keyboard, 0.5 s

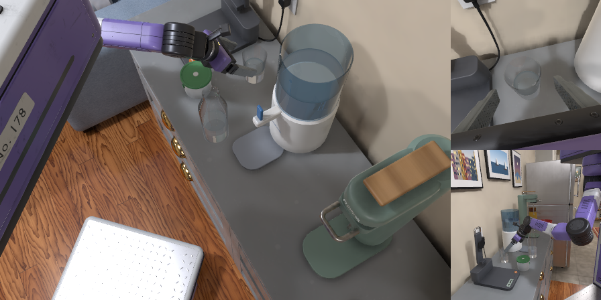R 3 1042 750, 57 75 32, 50 0 -87, 97. Camera 1164, -4 91 41, 100 4 0

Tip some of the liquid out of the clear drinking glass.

> d32 f45 w19 q1 z3
